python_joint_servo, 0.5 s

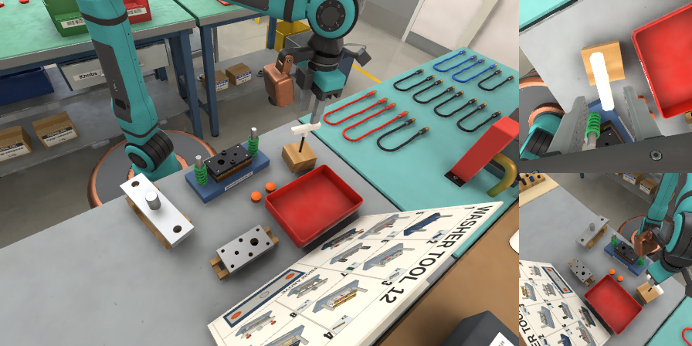R joints -35 -3 96 0 87 133, 528 325 177, 0 -1 -100, 99 -14 0, 40. Camera 892 -63 575, -51 37 -77, 52 85 6
arm.servo_j([-0.608, -0.047, 1.670, -0.003, 1.520, 2.324])
arm.gripper.move(0.040)

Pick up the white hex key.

arm.servo_j([-0.611, -0.045, 1.705, 0.002, 1.481, 2.327])
